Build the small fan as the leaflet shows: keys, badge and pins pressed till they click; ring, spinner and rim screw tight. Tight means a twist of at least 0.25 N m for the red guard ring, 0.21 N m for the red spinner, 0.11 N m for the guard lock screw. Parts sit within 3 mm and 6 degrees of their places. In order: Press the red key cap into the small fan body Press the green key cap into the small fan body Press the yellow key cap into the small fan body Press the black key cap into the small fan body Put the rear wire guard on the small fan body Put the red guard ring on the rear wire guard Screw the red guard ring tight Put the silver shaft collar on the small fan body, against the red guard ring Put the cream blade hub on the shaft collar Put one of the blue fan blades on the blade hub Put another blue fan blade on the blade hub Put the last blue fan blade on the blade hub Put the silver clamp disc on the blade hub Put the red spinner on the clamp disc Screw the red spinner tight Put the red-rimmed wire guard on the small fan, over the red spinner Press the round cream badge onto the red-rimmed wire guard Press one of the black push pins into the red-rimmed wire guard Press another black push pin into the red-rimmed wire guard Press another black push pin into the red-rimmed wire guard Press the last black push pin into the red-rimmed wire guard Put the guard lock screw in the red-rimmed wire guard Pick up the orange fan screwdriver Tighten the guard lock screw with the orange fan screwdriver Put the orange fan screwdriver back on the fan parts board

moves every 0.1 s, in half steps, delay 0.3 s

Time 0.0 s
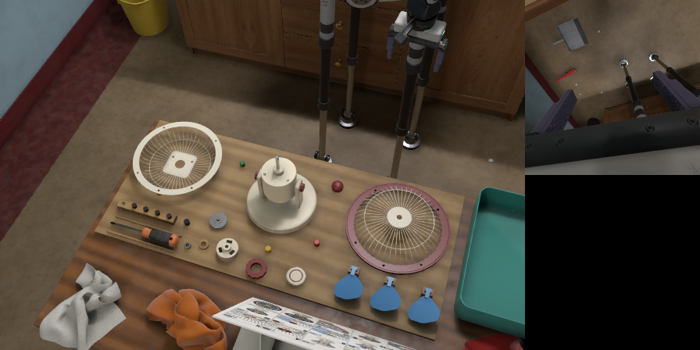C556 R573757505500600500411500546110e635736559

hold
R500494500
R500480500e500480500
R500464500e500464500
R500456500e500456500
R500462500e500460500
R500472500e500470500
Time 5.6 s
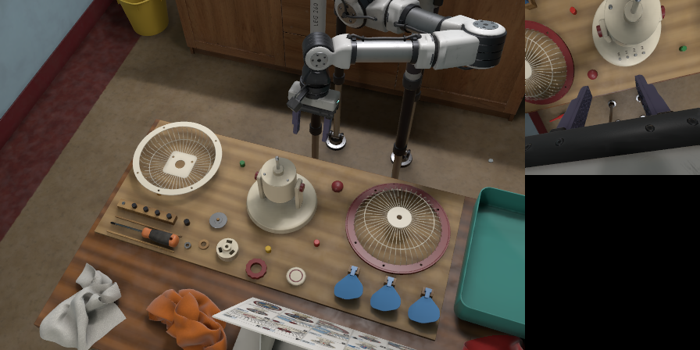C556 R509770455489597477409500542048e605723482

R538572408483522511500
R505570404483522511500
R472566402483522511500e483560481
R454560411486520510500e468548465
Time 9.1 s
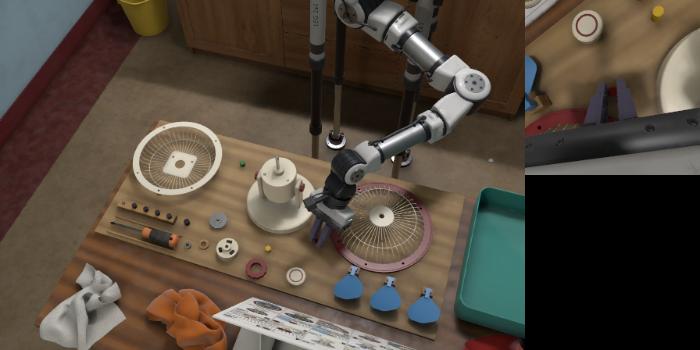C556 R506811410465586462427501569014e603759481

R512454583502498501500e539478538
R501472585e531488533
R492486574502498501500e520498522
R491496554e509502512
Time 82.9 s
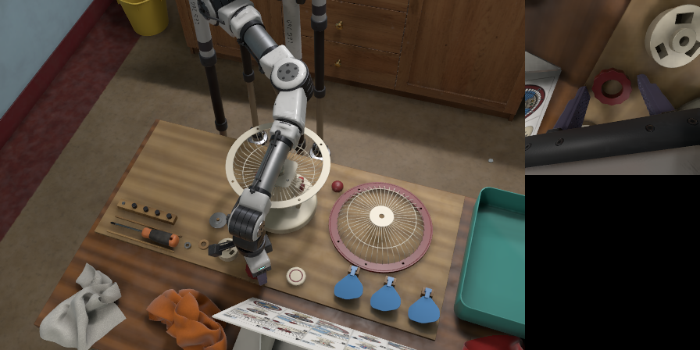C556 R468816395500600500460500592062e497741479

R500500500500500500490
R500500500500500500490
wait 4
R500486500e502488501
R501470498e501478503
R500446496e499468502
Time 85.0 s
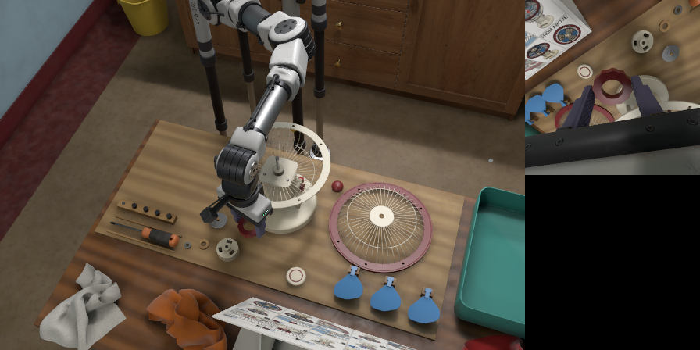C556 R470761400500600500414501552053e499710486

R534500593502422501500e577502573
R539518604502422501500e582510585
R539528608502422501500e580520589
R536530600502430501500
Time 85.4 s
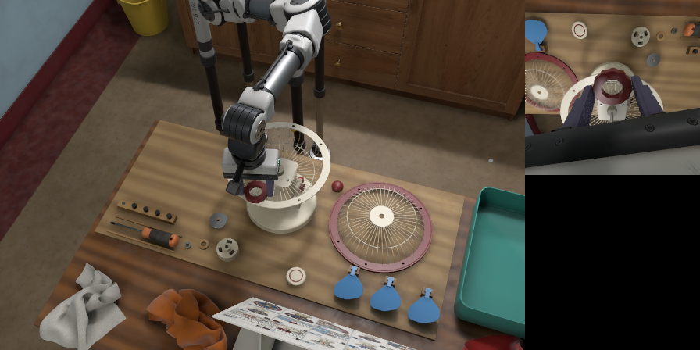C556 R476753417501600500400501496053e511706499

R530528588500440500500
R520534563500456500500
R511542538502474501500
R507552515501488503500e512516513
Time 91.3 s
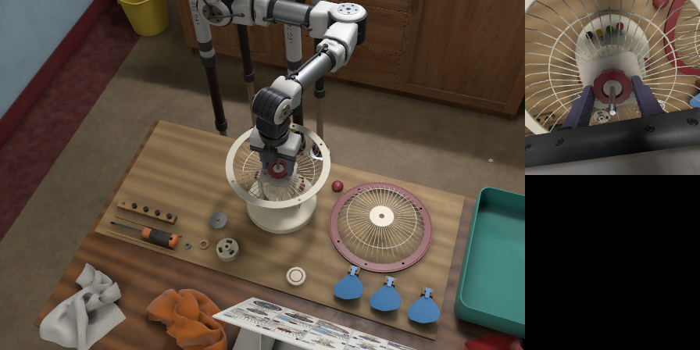C556 R485777442500600500593500462053e532734518

hold
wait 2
R500498500500500500500
R500498500500486500500
R500500500500460500500e501492503
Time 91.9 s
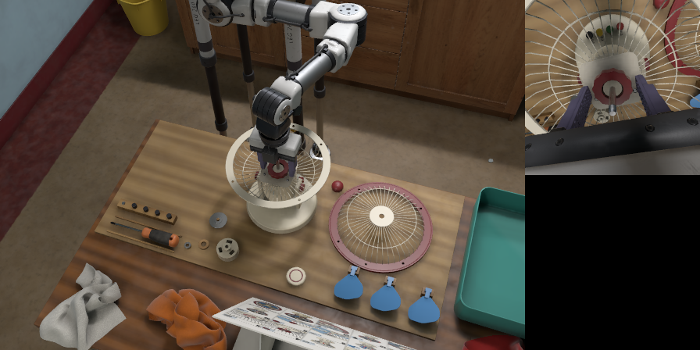C556 R485777442500600500593500463063e532734518

R500500500500430500500
R500500500500404500500e499486502
R500502500500388500500
R500500500500384500500e499486502
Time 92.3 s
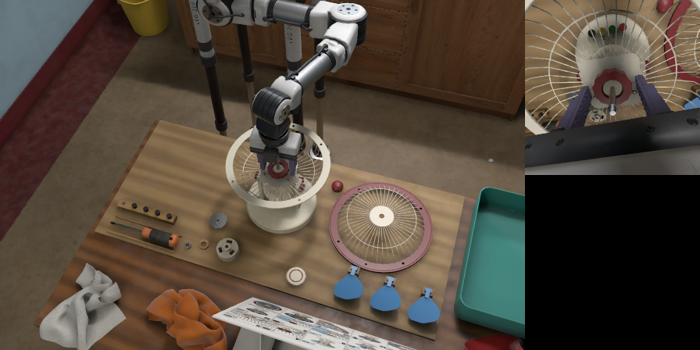C556 R485777442500600500598500482063e532733518

R500498500500384500500
R500500500500382500500e499484502
R501500498500382500500
R501500498500382500500e500486504
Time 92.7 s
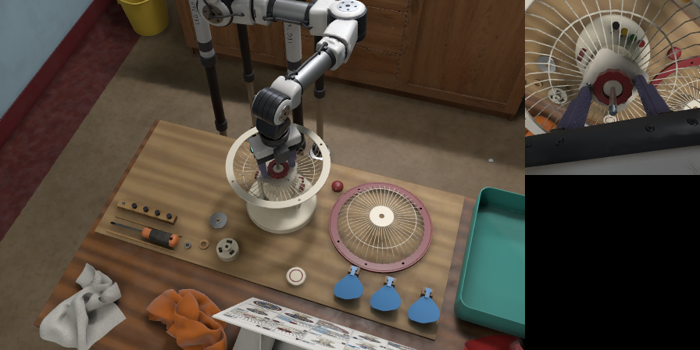C556 R485777442500600500581500559063e532731519

R500500500500382500500
R499500502500382500500e499480504
R500500500500384500500
R502500501500384500500e499480504
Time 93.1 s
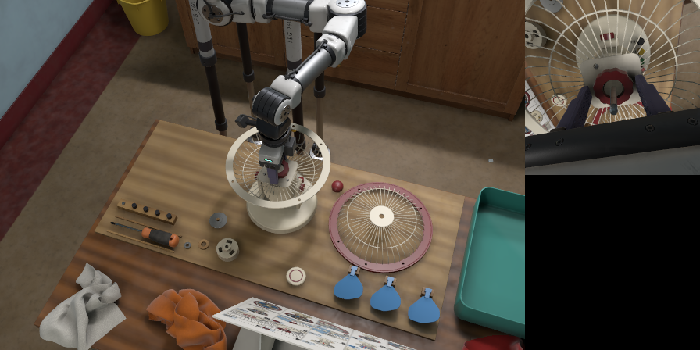C556 R485777442500600500507500600063e532728519

R500500500500382500500
R499500502500382500500e497476503
R500500500500384500500
R500500500500384500500e496474505
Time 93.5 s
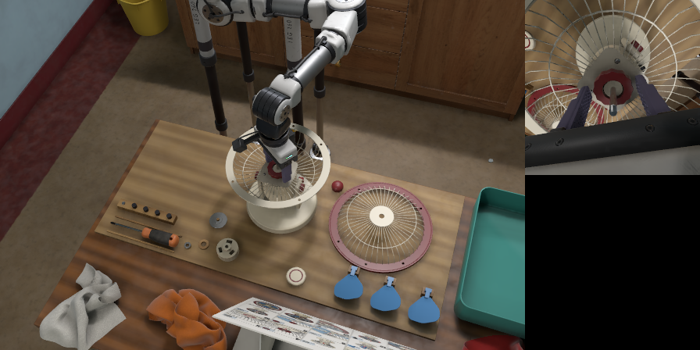C556 R485777442501600500429500571063e532724520

R500500500500382500500
R500498500500382500500e494472504
R500500500500382500500
R500500500500382500500e494472504
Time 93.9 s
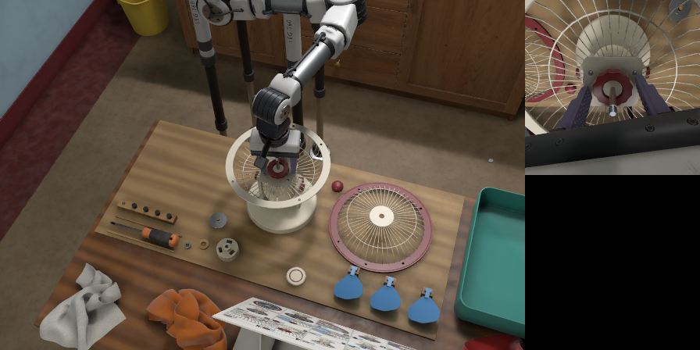C556 R485777442501600500400501492063e531719520

R500500500500384500500
R500500500500384500500e492468505
R500500500500394500500e497492501
R500500500500414500500e504514500
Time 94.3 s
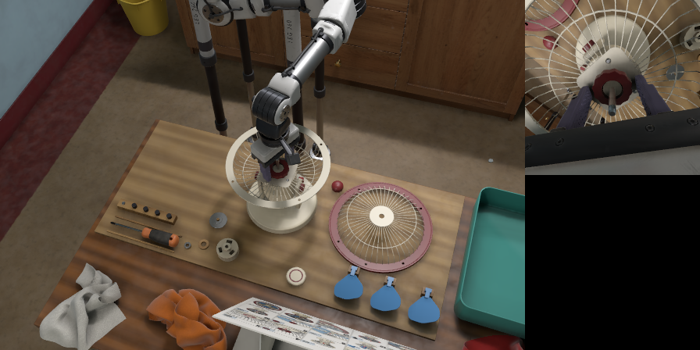C556 R485777442500600501442501419063e529713521

R501500498498444499497
R500500500500474500500
R500500500500494500500
R500500500500500500497
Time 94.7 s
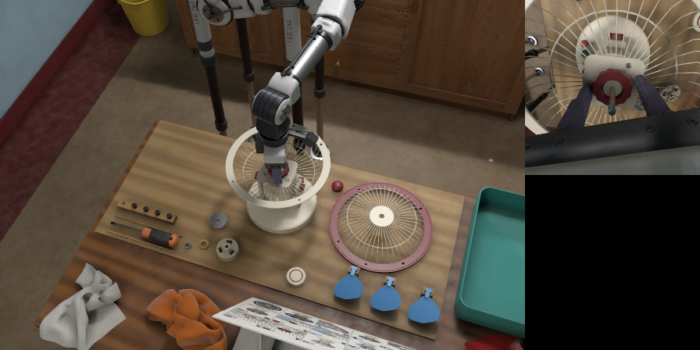C556 R485777442500600501508501400063e529713521

hold
R500500500500502500497
hold
R498500499500500500497
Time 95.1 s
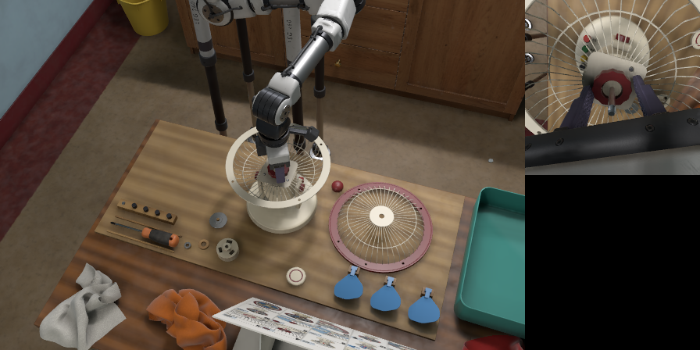C556 R485777442500600501515501401057e529713521

hold
R501500498500500500497
hold
hold
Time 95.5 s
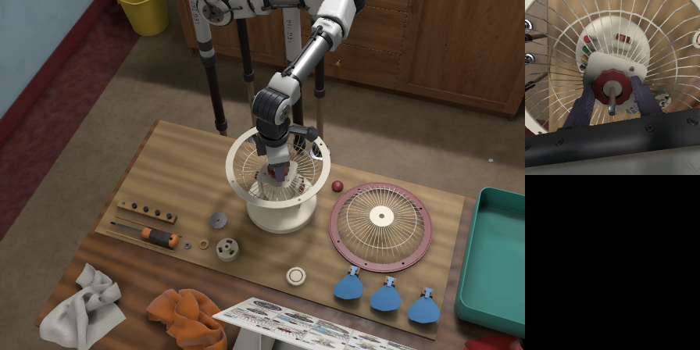C556 R485777442500600501514501401052e529713521

R501500498499514502497
R498500499499540502500
R500500500500570500500e504514500
R501500498500598500500
R501500498500612500500e507526498
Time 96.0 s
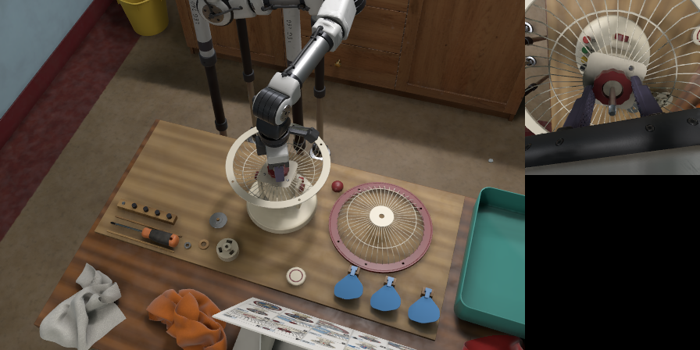C556 R485777442500600501501501400051e530714521

R501500498500618500500
R498500499500618500500e505522498
R498500499500618500500
R500500500500618500500e504520500
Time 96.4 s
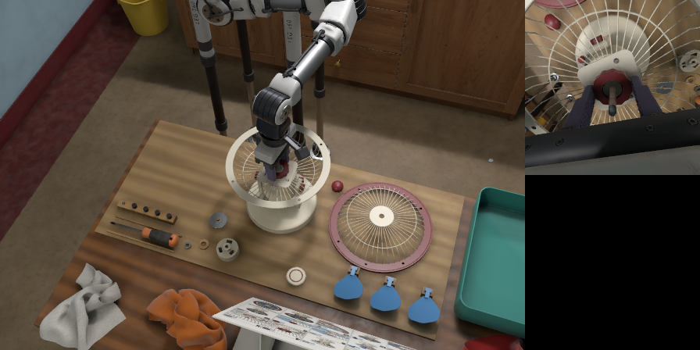C556 R486777442500600501431501428051e531719520

R500500500499620502497
R500500500499620502500e503518499
R500500500500618500500
R500500500500618500497e503518499
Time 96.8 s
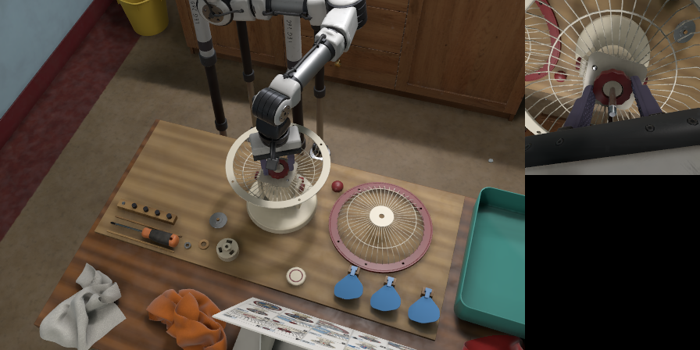C556 R485777442500600500400500507051e532724520

R500500500500618500500
R500500500500618500500e501512498
R500500500500618500500
R502500501500618500500e502512501
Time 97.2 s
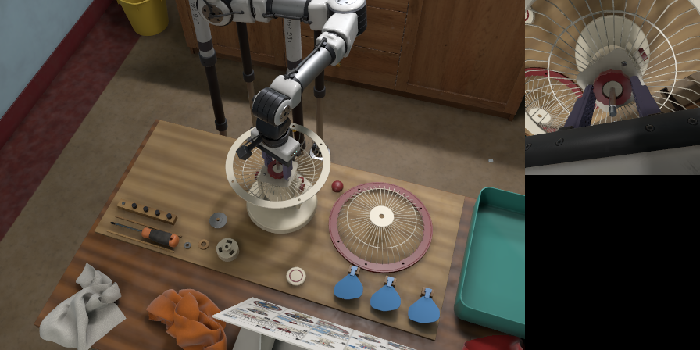C556 R485777442500600500441500581049e532728519

R502500501500618500500
R503500499500618500497e501512498
R501500498500620500500
R501500498500620500500e502510501
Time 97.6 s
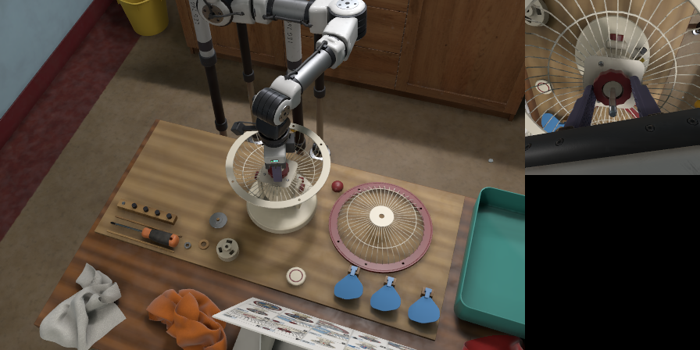C556 R485777442500600500534500594049e532731519

R501500498500618500500
R501500498500618500500e499508497
R501500498500618500500
R501500498500606500500e498508495
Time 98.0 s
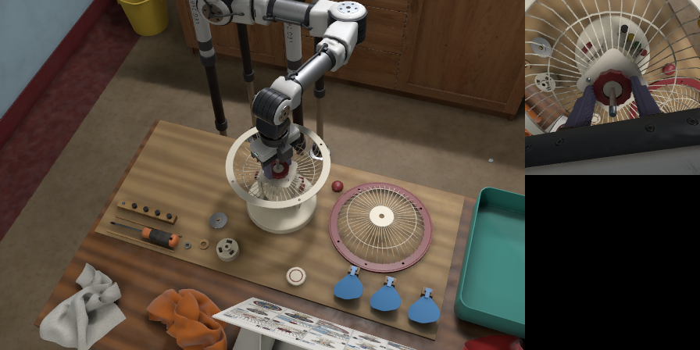C556 R485777443500600500590500544049e532734518

R499500497500586500500
R499500497499558502500
R499500497499526502500
R499500497500506500500
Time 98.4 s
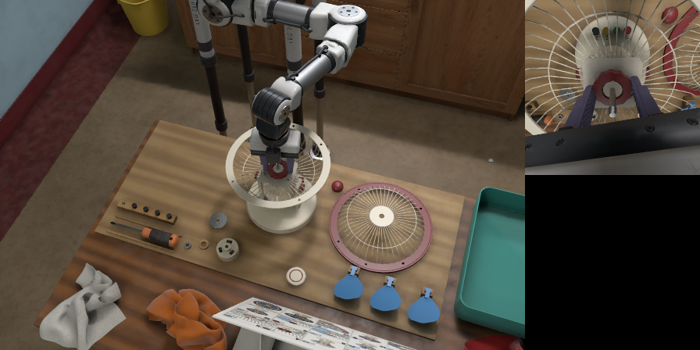C556 R485777443500600500595500470049e532736518

hold
hold
R500500500500500500500
hold
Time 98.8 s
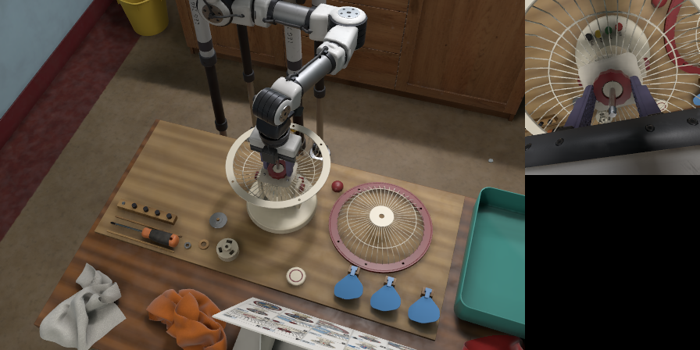C556 R485777443500600500591500459049e532737518

hold
hold
R500500500500500500514
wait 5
R500500500500490500500
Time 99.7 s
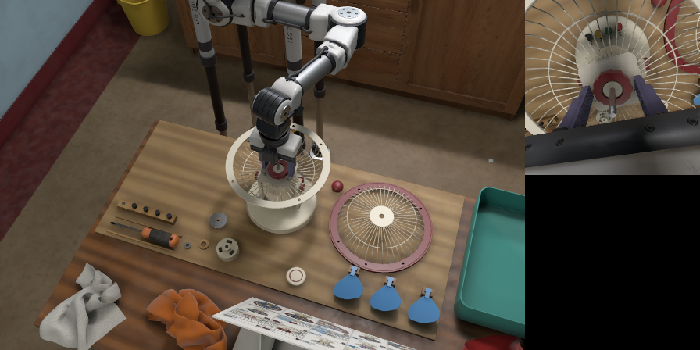C556 R485777443500600500591500459063e532737518

R499500497500464500500
R499500497500436500500e501492503
R498500499500408500500e501458509
R500498500500390500500e502454511
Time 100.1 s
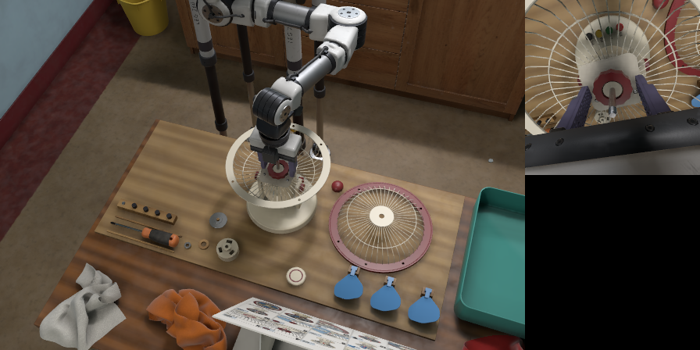C556 R485777442500600500595500469063e532737518

R502498501500384500500e500470506
R500500500500384500500
R500502500500382500500e499482504
R500498500500382500500
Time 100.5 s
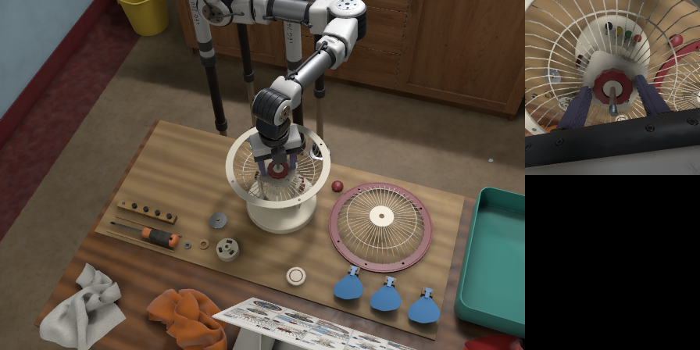C556 R485777442500600500591500542063e532729519

R500498500500382500500e499480504
R500500500500384500500
R500500500500384500500e499482504
R500500500500382500500
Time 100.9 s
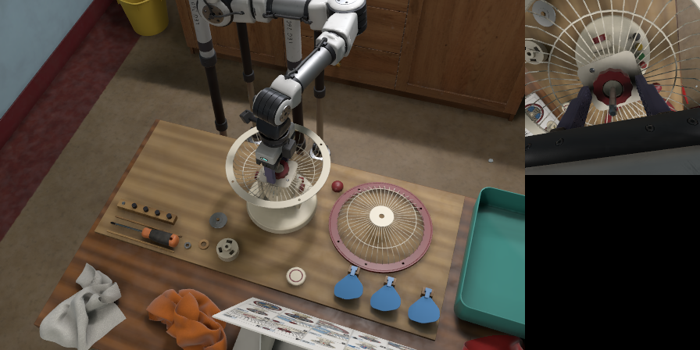C556 R485777442500600500526500596063e532726520

R500500500500382500500e497478503
R500500500500382500500
R500500500500382500500
R500498500500384500500
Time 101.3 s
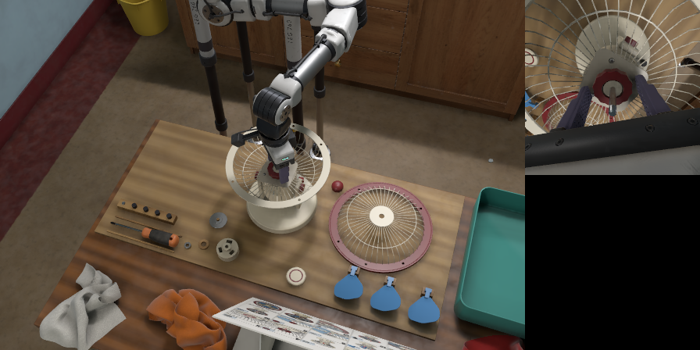C556 R485777442500600500444500583063e531722520

R500498500500384500500
R500500500500382500500e495478502
R500500500500382500500
R500500500500382500500e492470504
